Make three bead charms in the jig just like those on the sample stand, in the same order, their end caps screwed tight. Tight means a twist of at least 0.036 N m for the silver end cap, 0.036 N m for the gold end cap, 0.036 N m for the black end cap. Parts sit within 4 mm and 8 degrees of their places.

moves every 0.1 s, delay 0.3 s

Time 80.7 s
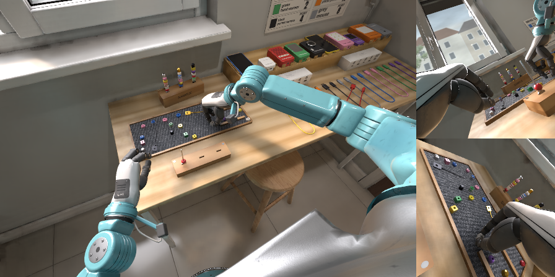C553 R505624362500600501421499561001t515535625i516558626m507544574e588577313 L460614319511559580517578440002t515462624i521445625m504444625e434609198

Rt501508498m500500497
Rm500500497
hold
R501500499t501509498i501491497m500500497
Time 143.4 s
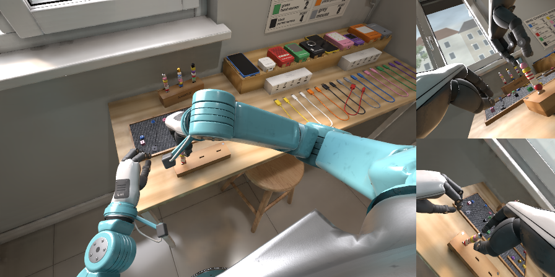C553 R485603322500600500444500583014t515527625i515567625m507543570e563588313 L460614319511559580517578440002t515462624i521445625m504444625e434609197

R497502498500493500500m500500502
R497502497500486500500m500500502e510493505
R499501498500479500500
R500500500500473500500
R500500501500469500500
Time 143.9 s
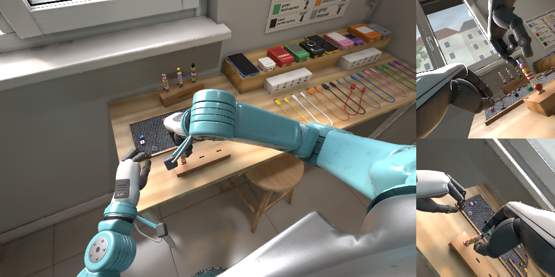C553 R484604322500600500438500579015t515526624i515568625m507543573e564588313 L460614319511559580517578440002t515462624i521445625m504444625e434609197

R500499501500467500500
R500499501500467500500
R500500501499467500500
R500500500499467500500
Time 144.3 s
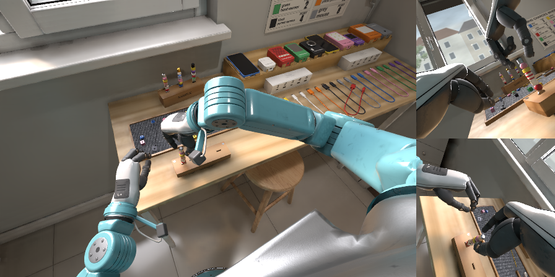C553 R484604321500600500413500549015t515526624i515568625m507543574e572583316 L460614319511559580517578440002t515462624i521445625m504444625e434609197

R500500500500466501500
R500500500500466501500
R500500500500466500500
R500499500500466500500
